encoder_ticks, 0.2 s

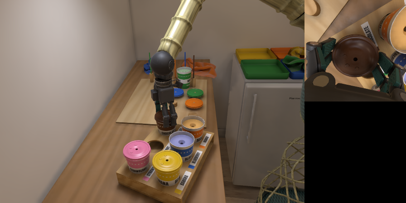R joints 124 4 43 97 -51 -50 36, 711 103 924, 0 0 -100, -47 88 0, 93. Torso joints 633. Camera 555 854 1438, 23 -84 -49, -97 -22 -8
3454,2088,2541,3150,1466,1481,2456,93,633

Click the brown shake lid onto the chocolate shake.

3454,2088,2541,3150,1466,1481,2456,104,633
